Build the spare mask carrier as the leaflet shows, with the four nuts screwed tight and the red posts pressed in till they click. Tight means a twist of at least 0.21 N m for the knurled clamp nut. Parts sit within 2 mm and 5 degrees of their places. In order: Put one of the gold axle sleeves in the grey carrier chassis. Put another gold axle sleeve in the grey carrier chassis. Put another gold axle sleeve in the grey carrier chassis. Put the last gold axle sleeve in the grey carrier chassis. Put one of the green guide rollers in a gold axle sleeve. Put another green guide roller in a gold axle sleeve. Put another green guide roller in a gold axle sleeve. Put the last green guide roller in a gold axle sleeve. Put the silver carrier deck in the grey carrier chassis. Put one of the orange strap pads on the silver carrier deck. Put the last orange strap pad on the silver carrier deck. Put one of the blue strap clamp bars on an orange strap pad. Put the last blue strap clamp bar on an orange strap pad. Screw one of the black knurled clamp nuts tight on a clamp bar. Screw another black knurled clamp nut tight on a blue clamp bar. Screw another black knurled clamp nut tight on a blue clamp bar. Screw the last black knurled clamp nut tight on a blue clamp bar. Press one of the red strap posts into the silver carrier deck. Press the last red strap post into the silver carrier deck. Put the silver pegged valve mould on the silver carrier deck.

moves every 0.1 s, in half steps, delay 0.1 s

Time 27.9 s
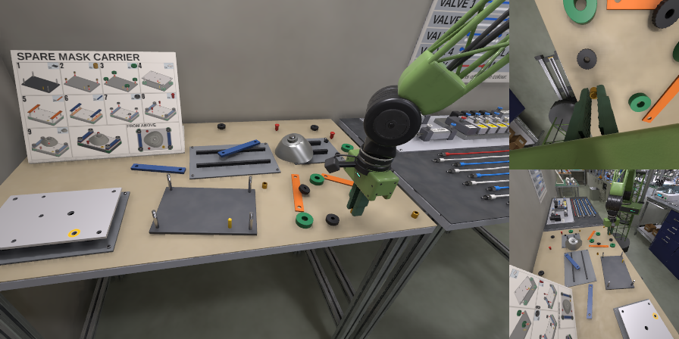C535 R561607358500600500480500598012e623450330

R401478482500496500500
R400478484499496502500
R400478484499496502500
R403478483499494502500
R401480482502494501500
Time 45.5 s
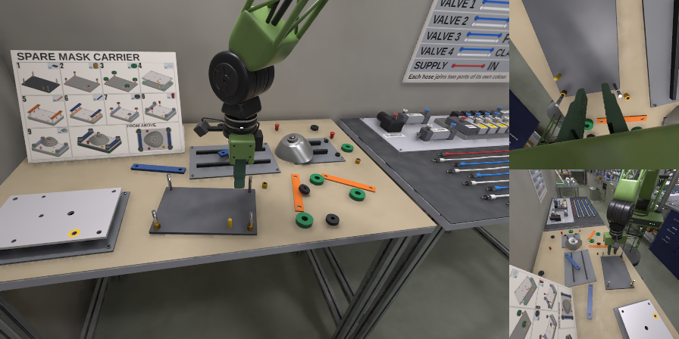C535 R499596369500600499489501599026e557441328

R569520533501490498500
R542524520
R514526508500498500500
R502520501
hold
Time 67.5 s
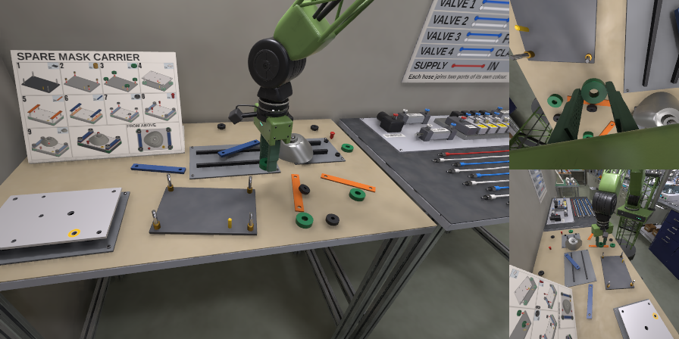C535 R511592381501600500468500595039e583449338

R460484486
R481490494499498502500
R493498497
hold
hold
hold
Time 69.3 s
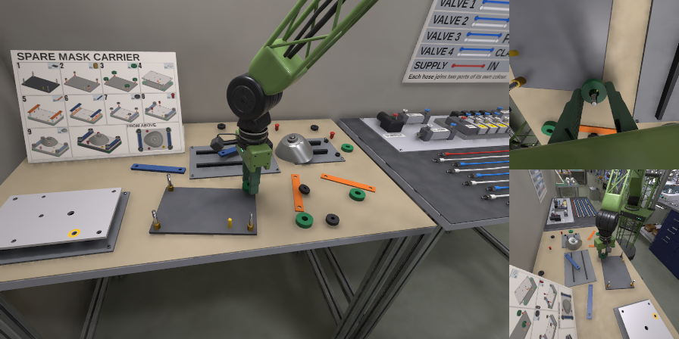C535 R504609379501600500465500594038e572461339

R500510500
hold
R500502500
hold
R500502500500500500515
R500502500500500500510
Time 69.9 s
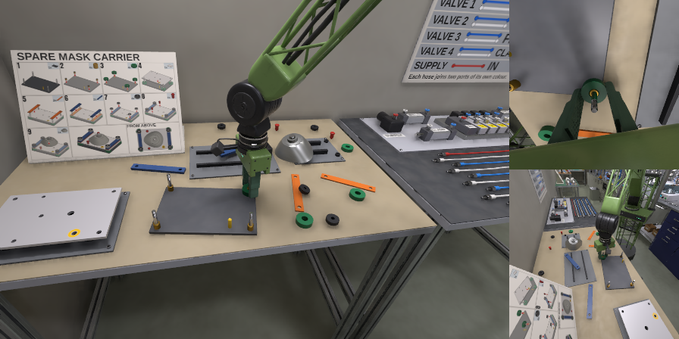C535 R504611378500600500465500594038e571462339

hold
hold
hold
hold
R502476501
R509456499
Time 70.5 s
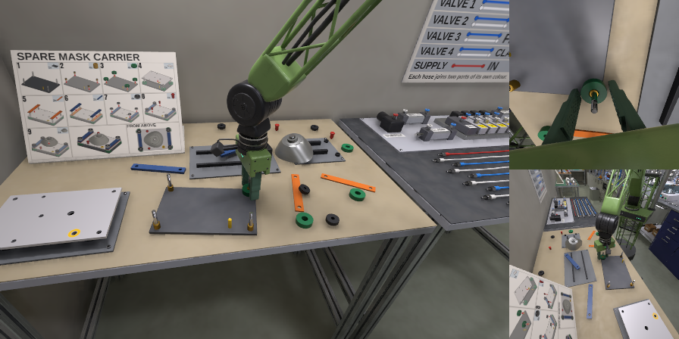C535 R504611378501600500465500594048e571462339

R544456499
R580474501500498500500
R601488503500496500500
R605498503500496500504
R608504502498496499500
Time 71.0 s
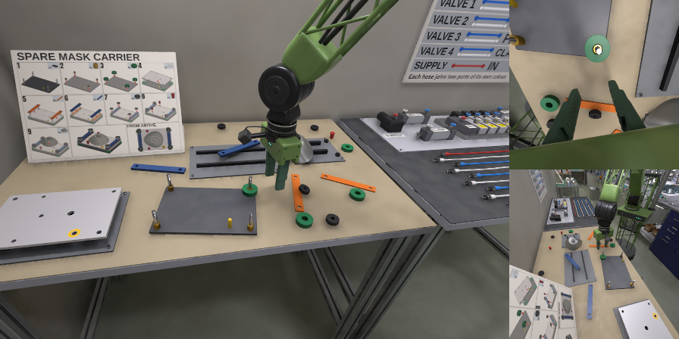C535 R521603379500600500463500593048e581451339

R608502502498496499500
R608502502
R608504502501496498500
R608504502
R604502500500496500500
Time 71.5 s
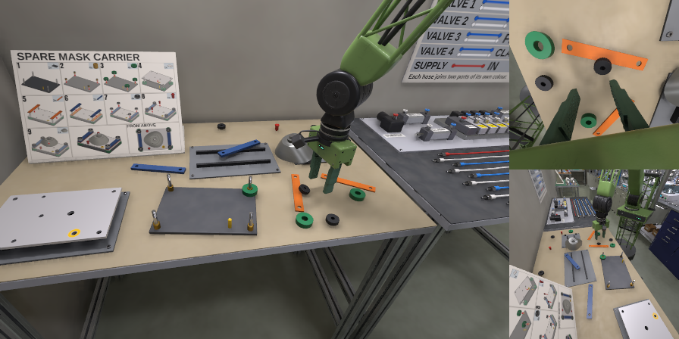C535 R551604380500600500460500591052e596442343

R600502500
R588502502498498499500
R565502501498498499500
R543502501
R520500498
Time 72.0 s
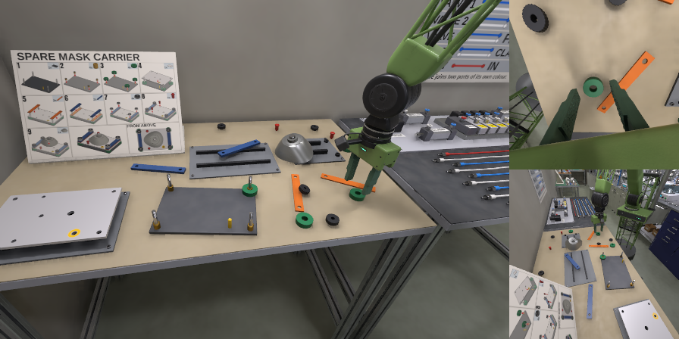C535 R574605380499600499458501591052e609436348

R506500502
hold
R500500500
hold
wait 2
R500506500503502499500
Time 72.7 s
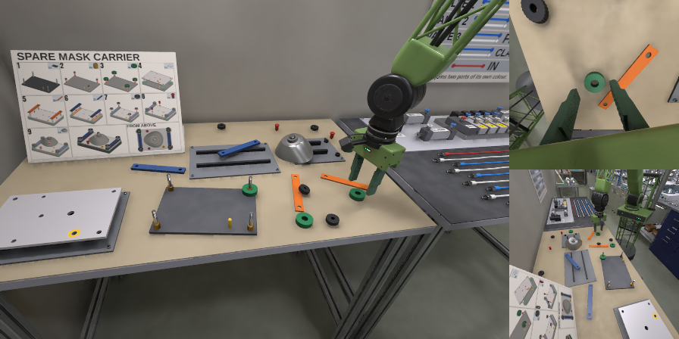C535 R575605380500600499458501591052e609436348

R499512502503504499500
R499518502500506500500
R500524500500506500500
R500530500
R498532499
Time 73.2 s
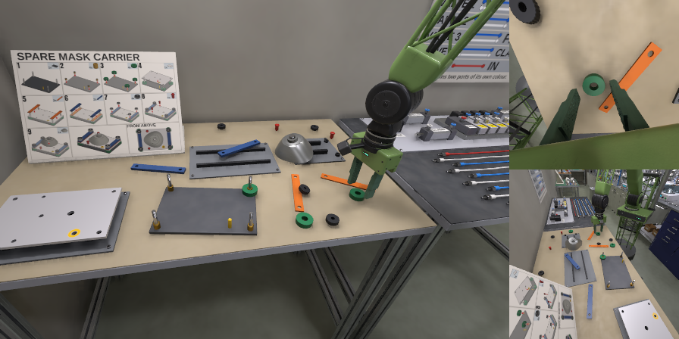C535 R575608381500600500461500592052e607438350

R500520500
hold
hold
hold
R500500500500500500460
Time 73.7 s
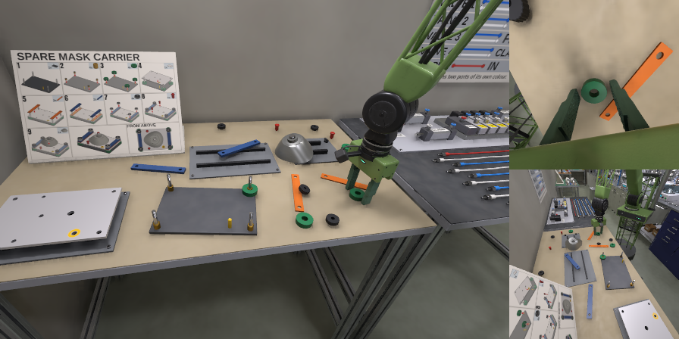C535 R575613380500600500461500592052e604441352

R500500500500500500460
R500500500500500500460
R500500500500500500460
hold
hold
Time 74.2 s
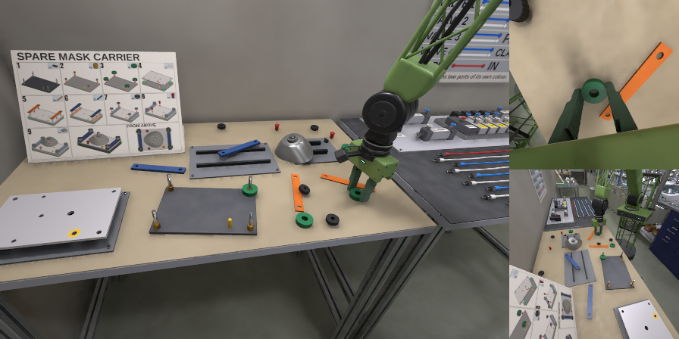C535 R575613380500600500461500592037e604441352

hold
hold
R493482497
R482464490
R455460477500498500500
R427468467500496500500
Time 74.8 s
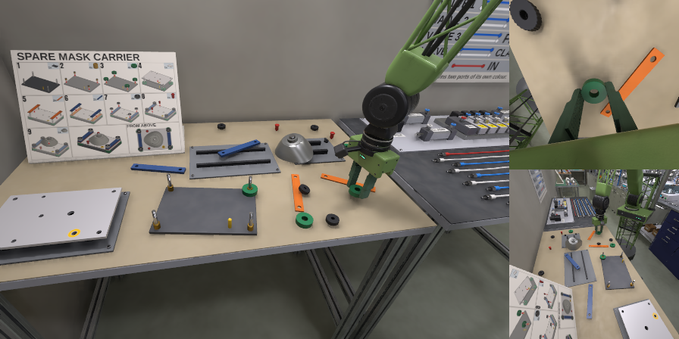C535 R572608379500600500461500592037e605439349

R412474461
R410476460500498500500
R409476460500496500500
R409476460499496502500
R410476460
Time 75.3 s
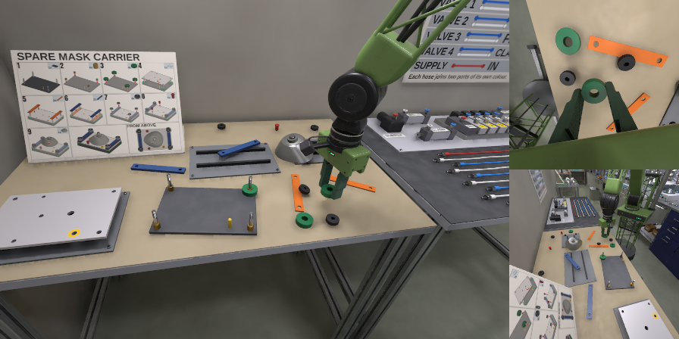C535 R548601368501600501458500591037e597437336

R410478460499498502500
R409478458500496500500
R411476458500496500500
R410476460499496502500
R412476461
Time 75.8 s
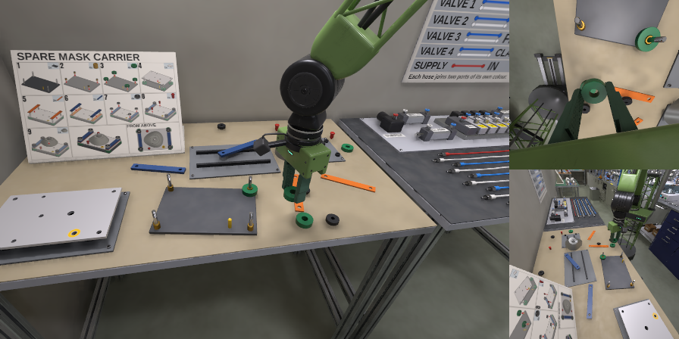C535 R524594357500600500456500590037e587439325

R418478463499498502500
R429482468500498500500
R449488477498498499500
R466492483
R483494493499498502500
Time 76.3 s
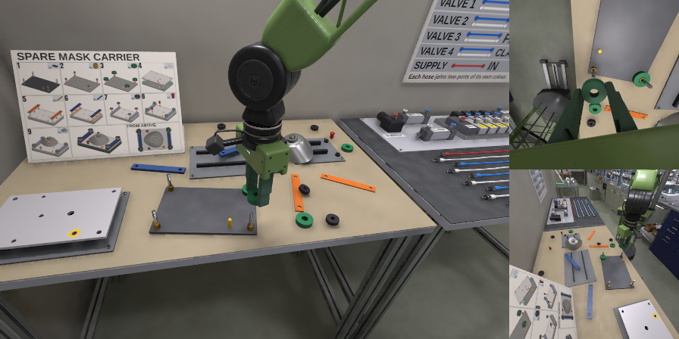C535 R506589348501600499454501589037e580443317

hold
hold
hold
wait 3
R500534500
R500564500503500499500
